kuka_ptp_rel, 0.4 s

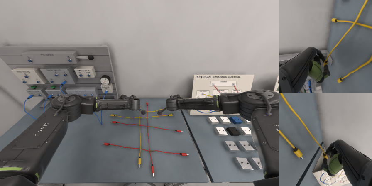R joints 91 35 -120 95 30 -78 60, 578 -294 916, 9 -70 -71, 99 12 1, 3, tips 17 34 106, 18 58 108, 7 45 63, -10 42 57, -22 42 52. L joints 80 15 -106 82 30 -92 56, 583 142 911, 8 70 -71, -99 11 0, 3, tips 18 -34 106, 18 -58 108, 7 -45 64, -10 -42 57, -21 -41 51. Torso joints 462. Base. Head 0 40. Camera 111 -1 1440, 76 0 -65, 0 -100 0

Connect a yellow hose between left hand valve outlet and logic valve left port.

R: PTP_REL {A1 7.45, A2 4.52, A3 0.88, A4 14.57, A5 0.62, A6 -1.09, A7 -5.35}
R: GRIP(0.0)
R: SET_thumb({thumb_x 0.4, thumb_y 3.6, thumb_z -1.6})
R: SET_index({index_x 0.6, index_y -3.8, index_z -2.2})
R: SET_ring({ring_x -0.4, ring_y 1.2, ring_z -0.7})
R: SET_little({little_x -0.5, little_y 0.4, little_z -1.1})
L: PTP_REL {A1 7.72, A2 9.41, A3 1.06, A4 20.79, A5 0.69, A6 -0.60, A7 -5.00}
L: GRIP(0.0)
L: SET_thumb({thumb_x -0.1, thumb_y -4.4, thumb_z -2.1})
L: SET_index({index_x 0.0, index_y 3.9, index_z -2.3})
L: SET_middle({middle_x 0.0, middle_y 0.1, middle_z -1.0})
L: SET_ring({ring_x 0.2, ring_y -1.1, ring_z -1.1})
L: SET_little({little_x -0.6, little_y -1.4, little_z -0.2})
SET_torso({t1 2.9})
